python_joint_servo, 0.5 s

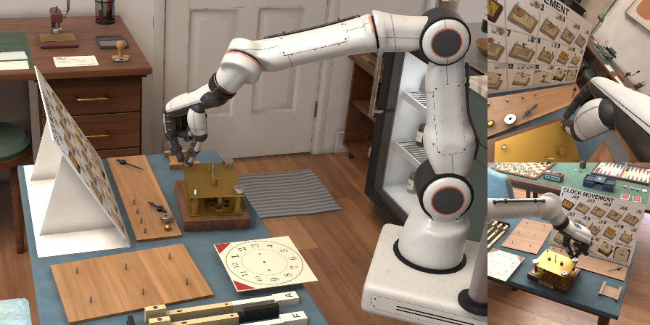R joints -15 4 104 -39 50 32, 644 105 112, -1 0 -100, 96 -26 -1, 0, tips 22 56 175, 23 79 177, 9 62 100, -14 57 89, -30 56 80. Torso joints 345. Base. Camera 70 1614 913, 25 -86 -45, -95 -31 7
arm.servo_j([-0.256, 0.073, 1.811, -0.680, 0.867, 0.551])
arm.gripper.move(0.000)
arm.move_thumb(0.022, 0.056, 0.175)
arm.move_index(0.023, 0.079, 0.177)
arm.move_middle(0.009, 0.062, 0.100)
arm.move_ring(-0.014, 0.057, 0.089)
arm.move_little(-0.030, 0.056, 0.080)
torso.move(0.345)
base.move(0.000, 0.000, 0.000)

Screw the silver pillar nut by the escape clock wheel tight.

arm.servo_j([-0.256, 0.064, 1.785, -0.674, 0.903, 0.518])
arm.gripper.move(0.018)
arm.move_thumb(0.021, 0.039, 0.177)
arm.move_index(0.021, 0.094, 0.179)
arm.move_middle(0.009, 0.061, 0.105)
arm.move_ring(-0.014, 0.057, 0.094)
arm.move_little(-0.030, 0.056, 0.085)
